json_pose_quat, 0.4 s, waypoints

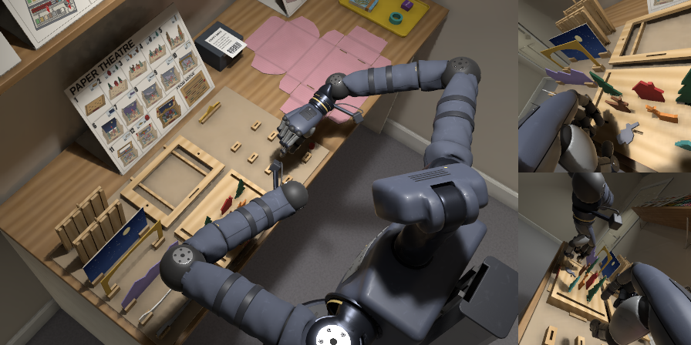R 451 -217 946, 9 52 -85, 13 84 53, 18, tips 15 23 124, 15 70 125, 6 44 74, -10 40 66, -21 39 60. L 414 26 891, 1 -1 -100, -69 -73 0, 12, tips 18 -28 107, 18 -66 107, 6 -43 74, -10 -40 66, -21 -39 60. Base. Camera 83 539 2194, 27 -45 -85, -80 -60 7
{"right": {"position": [0.451, -0.217, 0.946], "rotation": [0.026, 0.076, 0.959, 0.272], "gripper": 0.018, "thumb": [0.015, 0.023, 0.124], "index": [0.015, 0.070, 0.125], "middle": [0.006, 0.044, 0.074], "ring": [-0.010, 0.040, 0.066], "little": [-0.021, 0.039, 0.060]}, "left": {"position": [0.414, 0.026, 0.891], "rotation": [0.003, 0.929, -0.370, 0.007], "gripper": 0.012, "thumb": [0.018, -0.028, 0.107], "index": [0.018, -0.066, 0.107], "middle": [0.006, -0.043, 0.074], "ring": [-0.010, -0.040, 0.066], "little": [-0.021, -0.039, 0.060]}, "base": [0.000, 0.000, 0.000]}

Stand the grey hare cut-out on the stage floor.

{"right": {"gripper": 0.019, "index": [0.014, 0.070, 0.125]}, "left": {"position": [0.415, 0.024, 0.844], "rotation": [0.004, 0.936, -0.351, 0.001], "gripper": 0.013, "thumb": [0.018, -0.027, 0.106], "middle": [0.006, -0.043, 0.075]}}
